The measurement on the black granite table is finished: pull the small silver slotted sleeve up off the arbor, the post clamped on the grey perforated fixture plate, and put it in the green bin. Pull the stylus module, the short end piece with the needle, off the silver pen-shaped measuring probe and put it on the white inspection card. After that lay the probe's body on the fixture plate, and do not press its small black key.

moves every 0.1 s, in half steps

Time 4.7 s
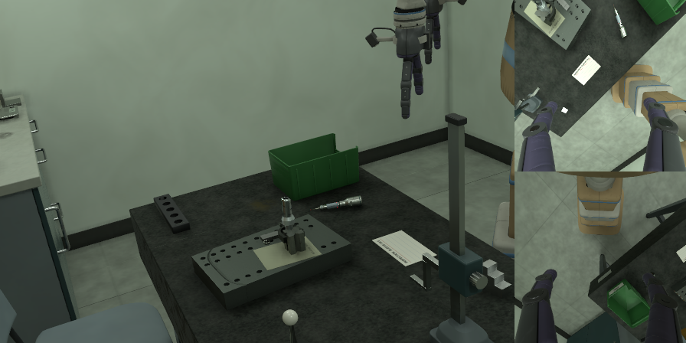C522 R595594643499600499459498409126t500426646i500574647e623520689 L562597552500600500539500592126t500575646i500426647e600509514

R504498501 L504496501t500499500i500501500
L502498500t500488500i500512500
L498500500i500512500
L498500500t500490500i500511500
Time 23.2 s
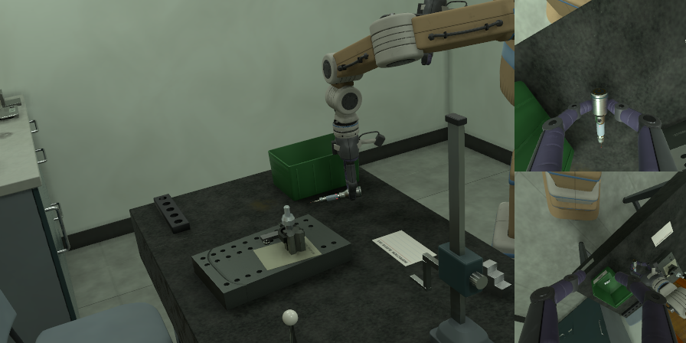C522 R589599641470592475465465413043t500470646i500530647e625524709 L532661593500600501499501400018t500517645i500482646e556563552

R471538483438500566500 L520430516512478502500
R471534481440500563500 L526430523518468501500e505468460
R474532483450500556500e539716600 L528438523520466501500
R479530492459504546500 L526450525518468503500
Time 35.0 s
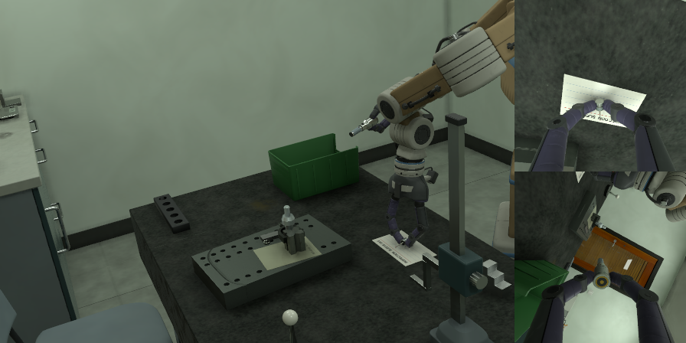C522 R550625613424508436520409464018t500484646i500519646e635610705 L552669541489599491564500423006t500511645i500488646e576566506

hold
hold
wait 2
Lt500488495i500519492
L504494501t500496499i500506498
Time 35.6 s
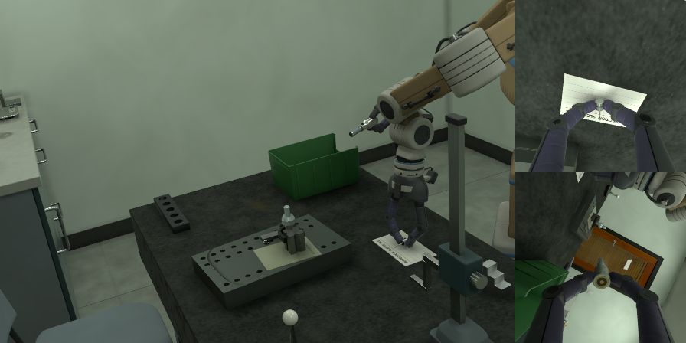C522 R550625613424508436520409464018t500484646i500519646e635610705 L552669541489599491564500423007t500511645i500488646e577566506

Lt500501500i500499500
L502490502t500503500i500497500
L502470502t500505500i500495500
L501446506t500516500i500485500
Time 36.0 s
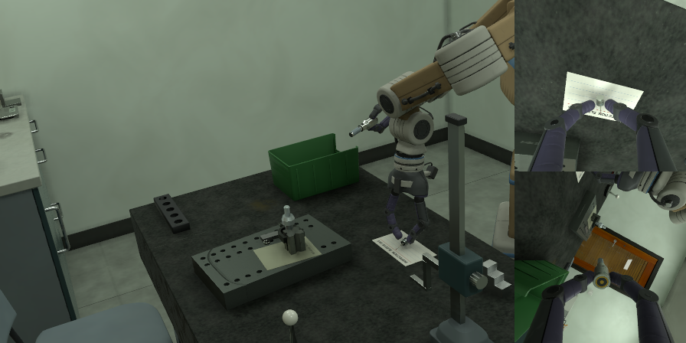C522 R550625613424508436520409464018t500484646i500519646e635610705 L552665541489599491564500423016t500516646i500483646e577566506

L499424526504500501500t500514500i500487500
L498414548510500504500t500509500i500491500
L491418572515498507500
Re496498497 L486424591519498507500e475466526
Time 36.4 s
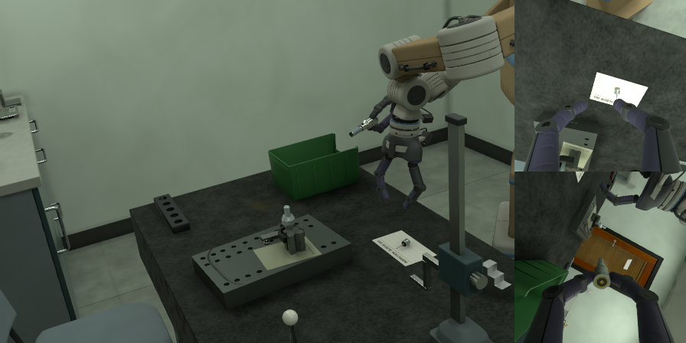C522 R550625613424508436520409464018t500484646i500519646e635610705 L550648553485599500564510424039t500528646i500472646e577560506

L485426599519498505500
L487426599521498506500e473460536
L487426599521498508500e475454536
L487428597521498508500
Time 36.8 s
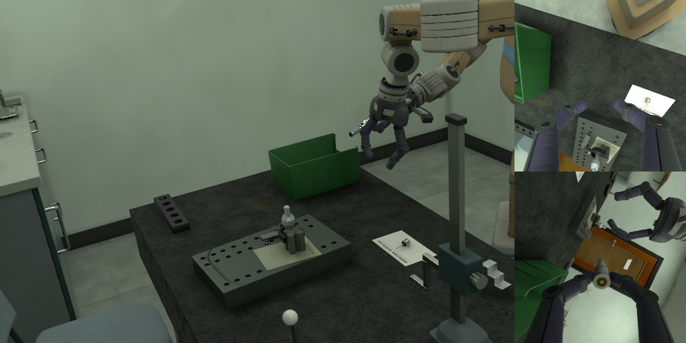C522 R550625613424508436520409464018t500484646i500519646e635610705 L546633575479597514565524428039t500528646i500472646e571551514

L489430600521498508500
L489430600521498508500e480466543
L497440589519498507500
L509452579515500507500
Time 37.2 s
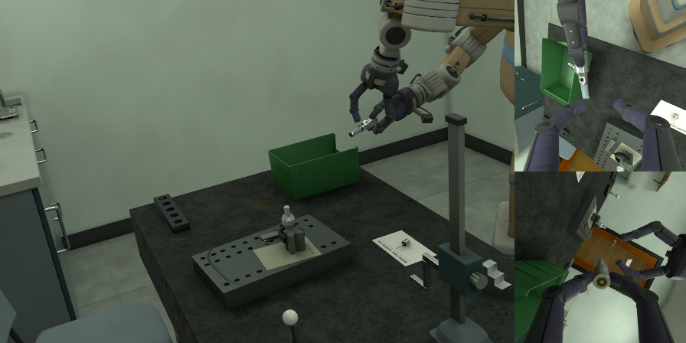C522 R550625613424508436520409464018t500484646i500519646e635610705 L543619596474592527564538433039t500528646i500472646e566543523

L522468569511500504500
L531482554
L530492540
L522496524
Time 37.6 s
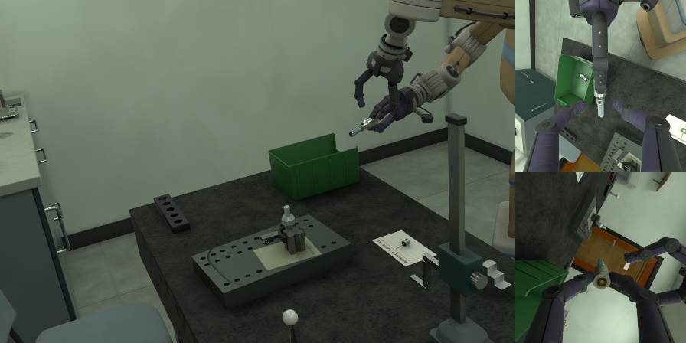C522 R550625613424508436520409464018t500484646i500519646e635610705 L548616607472591530564541435039t500528646i500472646e563540533

L514498513
hold
hold
hold
hold
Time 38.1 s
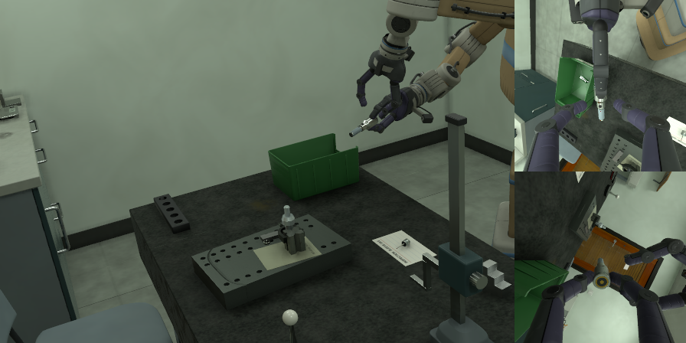C522 R550625613424508436520409464018t500484646i500519646e634610705 L549616608473591531564541435039t500528646i500472646e562540535

L501512504502498500500
L497526508502496498500
L494530509500496498500e492516513
L494526509500496498500
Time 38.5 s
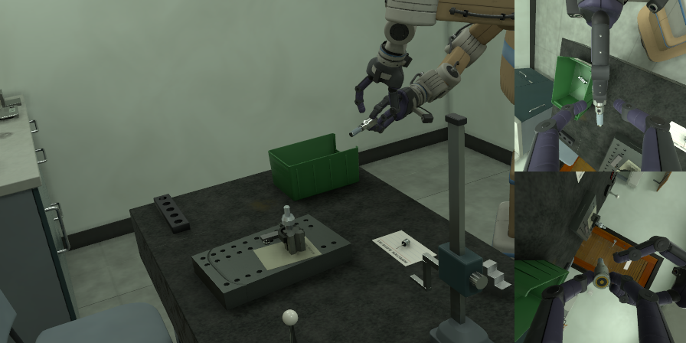C522 R550625613424508436520409464018t500484646i500519646e635610705 L548621609473591531565541436039t500528646i500472646e561542536

L497520506500496500500
L501516504
L501508504502498500500
L502502502
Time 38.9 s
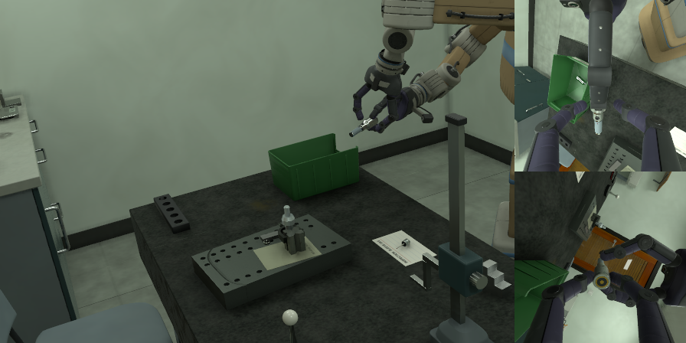C522 R550625613424508436520409464018t500484646i500519646e635610705 L547625610473591531567541438039t500528646i500472646e560545537

L502500500
hold
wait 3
Lt500496500i500504500
hold
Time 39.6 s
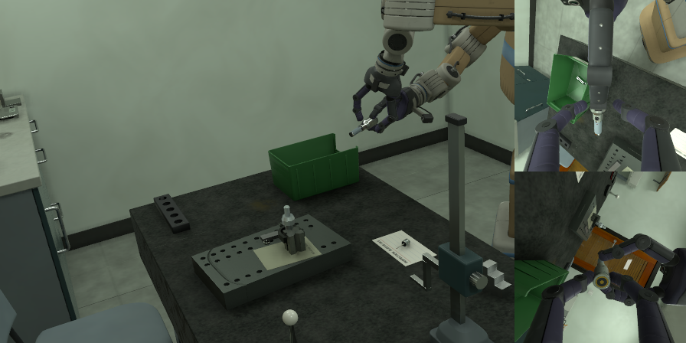C522 R550625613424508436520409464018t500484646i500519646e635610705 L547626610473591531567541438036t500526646i500474646e560545537

Lt500496500i500504500
Lt500496500i500504500
Lt500496500i500504500
Lt500496500i500504500
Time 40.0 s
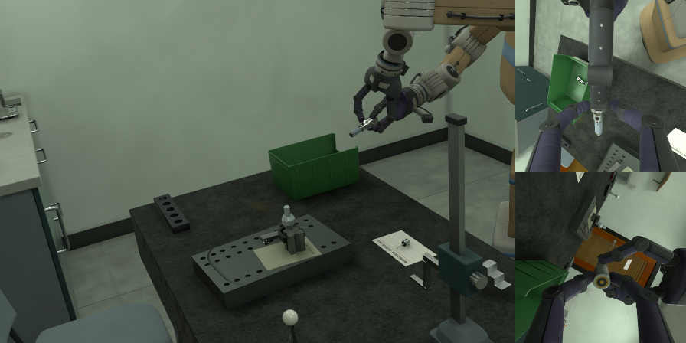C522 R550625613424508436520409464018t500484646i500519646e635610705 L547626610473591531567541438027t500521646i500478646e560545537

Lt500496500i500499500
Lt500496500i500499500
Lt500496500
Lt500496500
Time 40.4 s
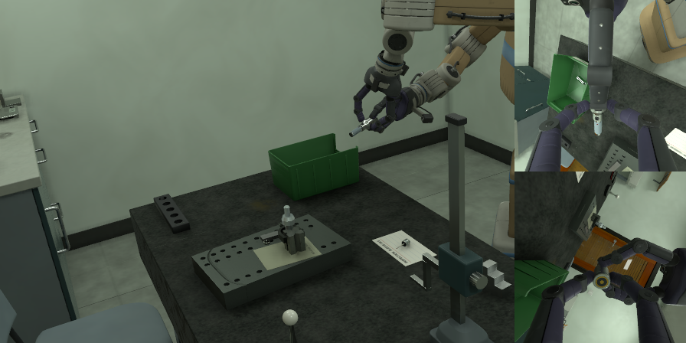C522 R550625613424508436520409464018t500484646i500519646e635610705 L547626610473591531567541438023t500517646i500477647e560545537

Lt500496500
Lt500495498i500510497
Lt500488494i500522492
Lt500483491i500530487
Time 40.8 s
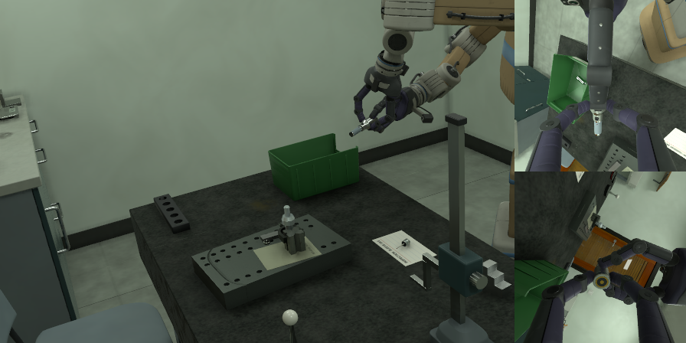C522 R550625613424508436520409464018t500484646i500519646e635610705 L547626610473591531567541438019t500515645i500479646e560545537

Li500527488
Lt500482492i500527488
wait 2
Rt500510496i500485495
R506498503t500499500i500499500
Rt500498500i500502500
R507496505t500496500i500504500
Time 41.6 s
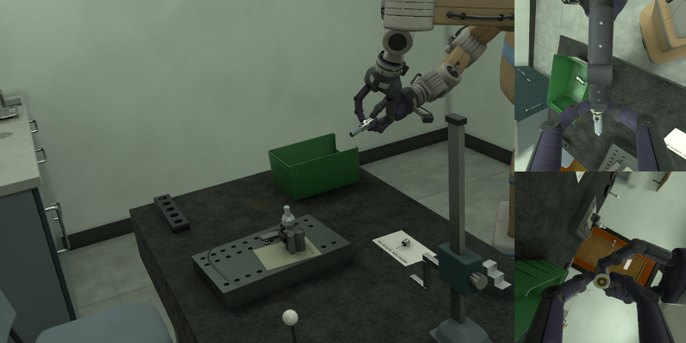C522 R550625613424508436520409464022t500482646i500521647e635610705 L547626610473591531567541438018t500514645i500479646e560545537

R518496513t500488500i500510500
R529494521t500486500i500513500 L500496500
R540492529t500490500i500507500 L488498488
R543490534 L473502471498496500500
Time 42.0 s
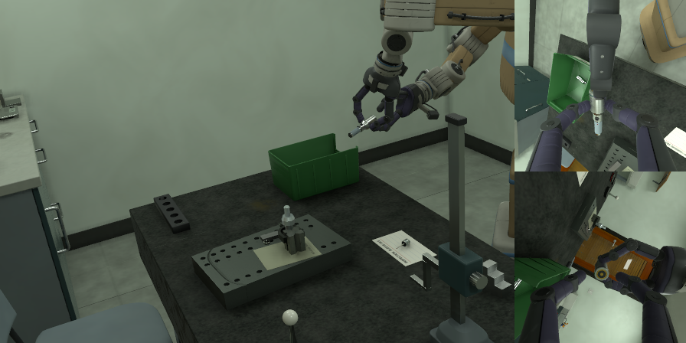C522 R556624618424509436520409464046t500469646i500532647e638611711 L545626609473591531567541438018t500514645i500479646e561546536

R539492531i500499500 L458502452495484495500
R534494526 L444500435494468491500
R525494521 L438496424490452486500
R518494515 L433494417487442483500e502486502
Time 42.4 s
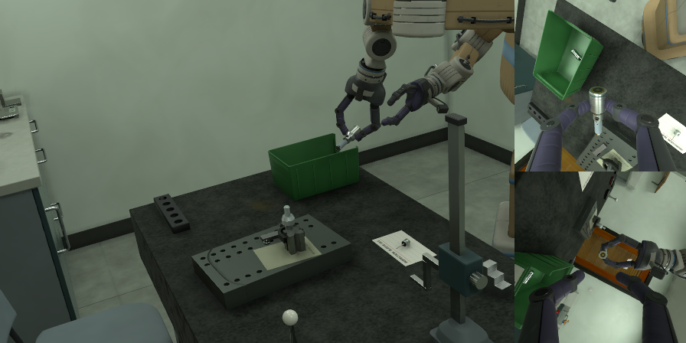C522 R562623624424509436520409464046t500468646i500531647e643611718 L533627595474594520582533454018t500514645i500479646e563547529

R511494508 L433494417485438481500e499472520
L432494415485436481500e498462534
L432492415485438483500
L430492415485438483500
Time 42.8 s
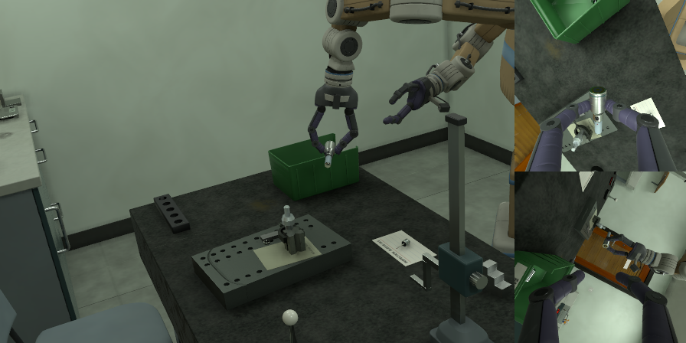C522 R563623625424508436520409464046t500468646i500531647e644612719 L518627575484599500599516494018t500514645i500479646e562541535

L442506427486444485500
L452520437486454487500
R504498501 L461534446488462490500
L473558467493474495500
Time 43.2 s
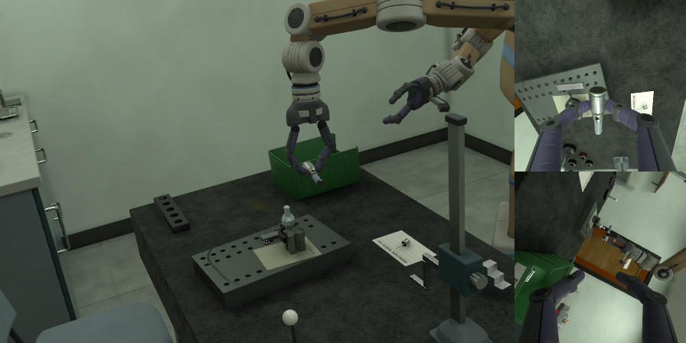C522 R563623624424508436520409464046t500468646i500531647e644612719 L507632559499599488595505529018t500514645i500479646e558547550

L485574483494486499500
L497572493496494501500
L504560501
L506542503
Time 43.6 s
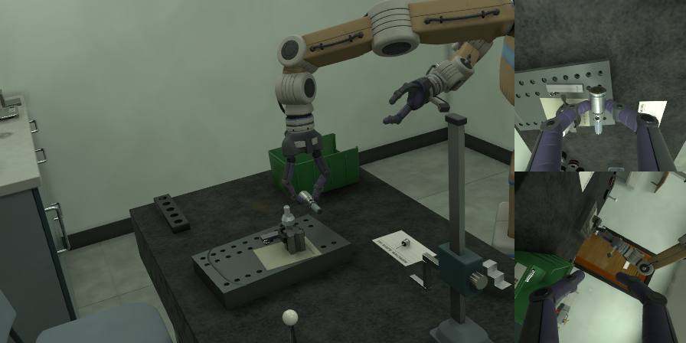C522 R563623624424508436520409464046t500468646i500531647e644612719 L505647556501599485593505536018t500514645i500479646e556559557

L506526501
L506510501
hold
hold
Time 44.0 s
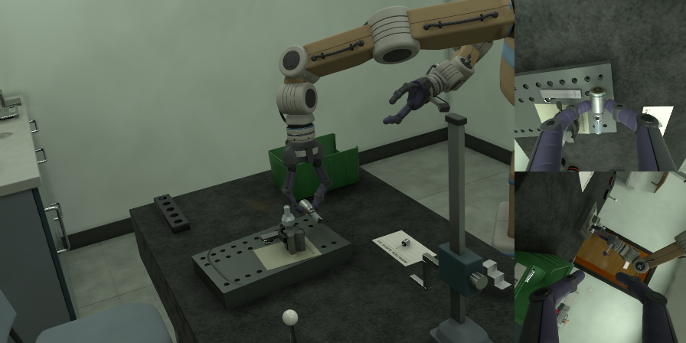C522 R563623624424508436520409464046t500468646i500531647e644612719 L504651556500599485593505536018t500514645i500479646e556562558

hold
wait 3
L510494500
hold
L510494500
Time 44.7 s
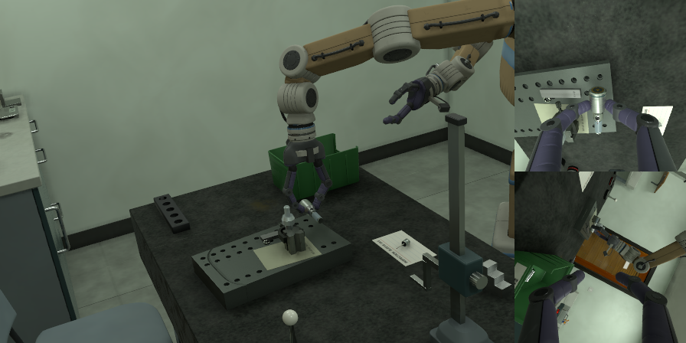C522 R563623624424508436520409464046t500468646i500531647e644612719 L505651556500599485593505536018t500514645i500479646e556562557

hold
hold
L506496499
L504506499
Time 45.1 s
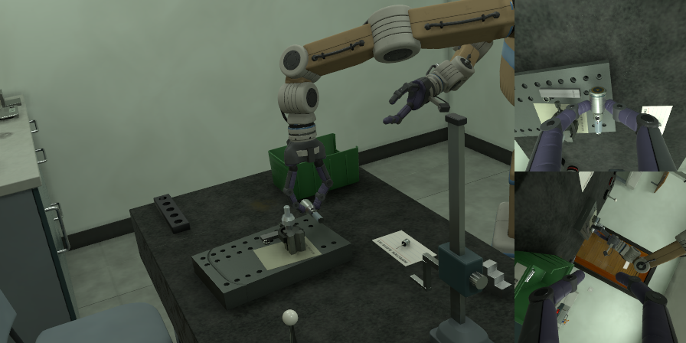C522 R563623624424508436520409464046t500468646i500531647e644612719 L505651556500599485593505536018t500514645i500479646e556562557

L503518496498500500500
L505522497496500497500
L505522497
L504518499
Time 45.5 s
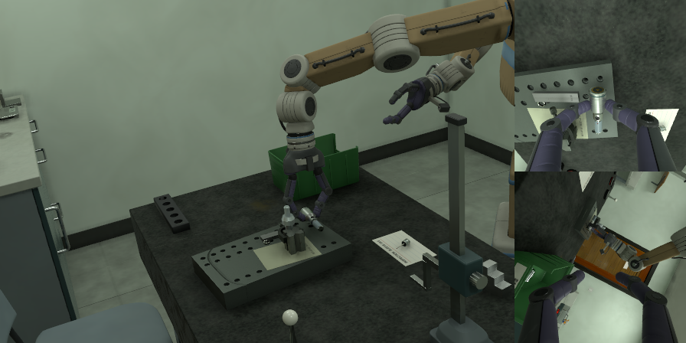C522 R563623624424508436520409464046t500468646i500531647e644612719 L504656555502599484593504536018t500514645i500479646e557568563

L507512497498500502500
L506506499
L506502499
L506500499498502500500
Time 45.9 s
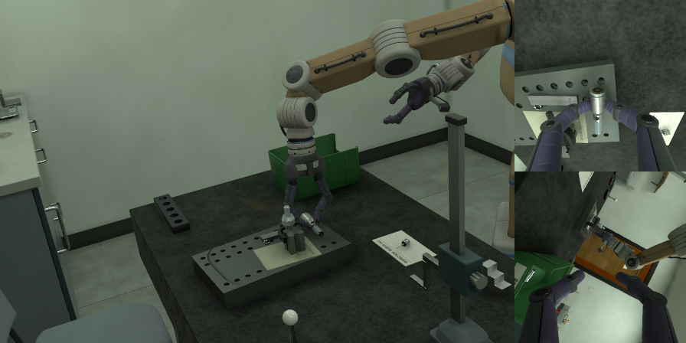C522 R563623624424508436520409464046t500468646i500531647e644612719 L504659555501599483593505536018t500514645i500479646e557571565

hold
L506500501500500500500
hold
hold
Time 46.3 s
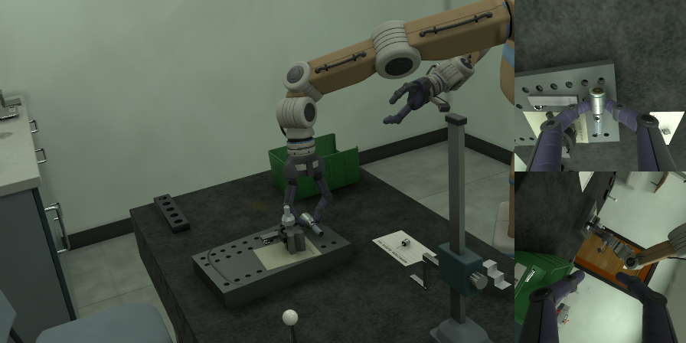C522 R563623624424508436520409464046t500468646i500531647e644612719 L504659555502598483593505535018t500514645i500479646e558571566

L506498499t500487494i500521492
Lt500495498i500507498
L506496499t500501500i500499500
L508492499t500503500i500497500
L508478499t500505500i500495500
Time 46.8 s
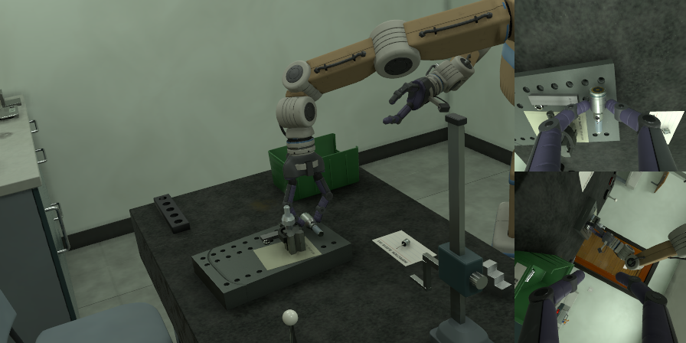C522 R563623624424508436520409464046t500468646i500531647e644612719 L504658555502598483593505535024t500517645i500477646e557571565

L510462500t500511500i500493500
L520448501i500496501e492448462
L532438502t500506501i500499501
L541438499i500501500
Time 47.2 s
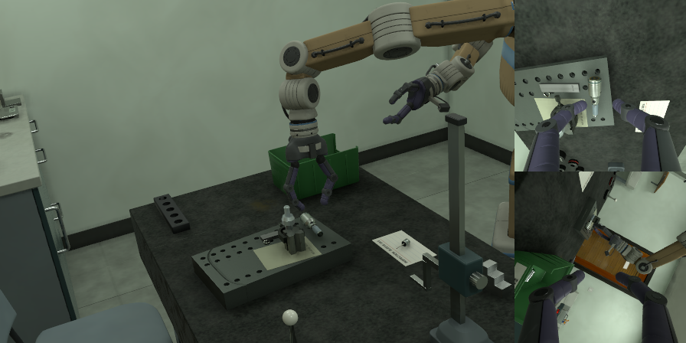C522 R563623624424508436520409464046t500468646i500531647e644612719 L507647555501598483593506535038t500527646i500472647e556560555

L543448497i500501500
L541460499e507464463
L535468500
L526476501
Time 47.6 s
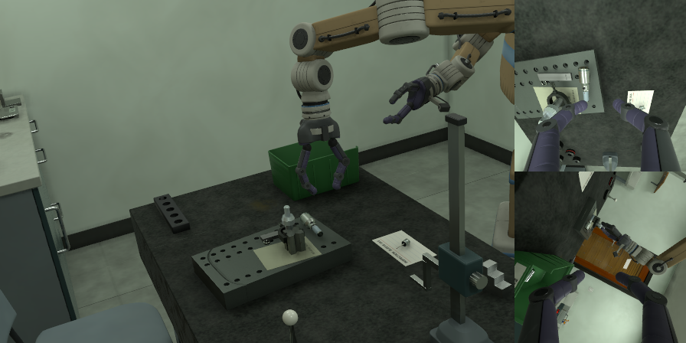C522 R563623624424508436520409464046t500468646i500531647e644611719 L514639555501598483593506535038t500527646i500473647e558551544

L520482501e503486494
hold
hold
L506496501
hold
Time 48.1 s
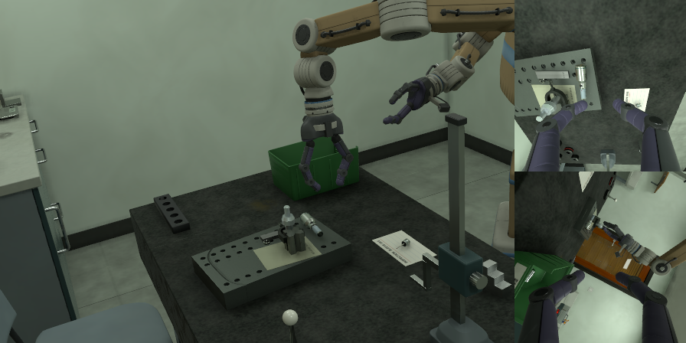C522 R563623624424508436520409464046t500468646i500531647e644611719 L516638555501598483593505535038t500527646i500473647e558549542

L504496501
hold
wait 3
L504498501
L502498502
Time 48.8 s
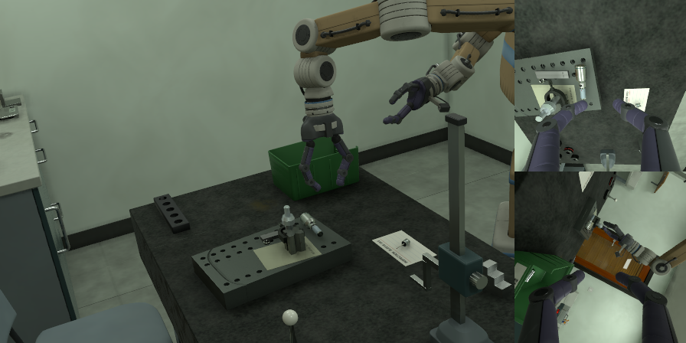C522 R563623624424508436520409464046t500468646i500531647e644611719 L516638555501598483593505535038t500527646i500473647e558549542

hold
hold
hold
hold
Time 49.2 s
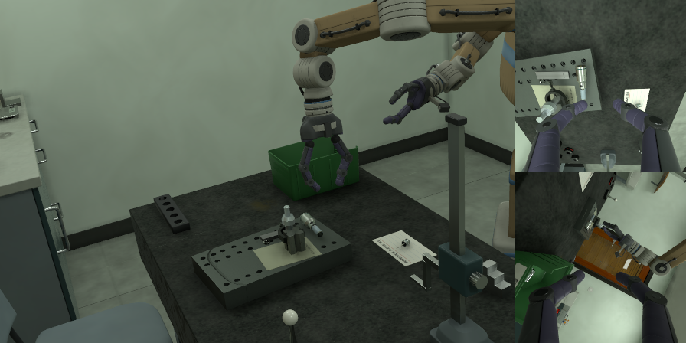C522 R563623624424508436520409464046t500468646i500531647e644611719 L515638555501598483593505535038t500527646i500473647e558549543

hold
hold
hold
hold
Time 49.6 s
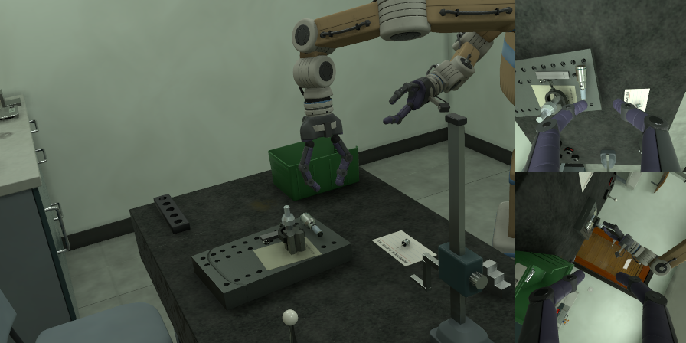C522 R563623624424508436520409464046t500468646i500531647e644611719 L515638555501598483593505535038t500527646i500473647e558549543

done
